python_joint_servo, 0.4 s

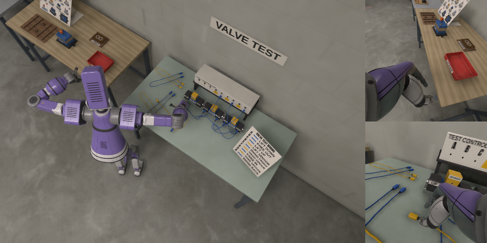R joints 38 95 -70 101 -2 -10 130, 367 -490 54, 18 29 -94, 86 -52 0, 15, tips 15 26 124, 15 68 126, 6 44 74, -10 40 66. L joints 46 85 -29 132 64 -76 127, 420 300 244, 30 -54 -79, -38 -82 42, 13, tips 15 -27 124, 15 -67 125, 7 -43 74, -10 -40 66. Torso joints 494. Base. Camera -732 -589 2198, 41 2 -91, 11 -99 2
right.servo_j([0.670, 1.665, -1.229, 1.764, -0.033, -0.182, 2.269])
right.gripper.move(0.015)
right.move_thumb(0.015, 0.026, 0.124)
right.move_index(0.015, 0.068, 0.126)
right.move_middle(0.006, 0.044, 0.074)
right.move_ring(-0.010, 0.040, 0.066)
left.servo_j([0.810, 1.479, -0.513, 2.298, 1.119, -1.320, 2.220])
left.gripper.move(0.013)
left.move_thumb(0.015, -0.027, 0.124)
left.move_index(0.015, -0.067, 0.125)
left.move_middle(0.007, -0.043, 0.074)
left.move_ring(-0.010, -0.040, 0.066)
torso.move(0.494)
base.move(0.000, 0.000, 0.000)

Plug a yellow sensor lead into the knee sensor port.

right.servo_j([0.646, 1.542, -1.206, 1.727, -0.035, -0.265, 2.234])
right.move_thumb(0.016, 0.026, 0.124)
right.move_index(0.015, 0.068, 0.125)
right.move_middle(0.006, 0.043, 0.074)
right.move_ring(-0.010, 0.040, 0.065)
left.move_middle(0.006, -0.044, 0.074)
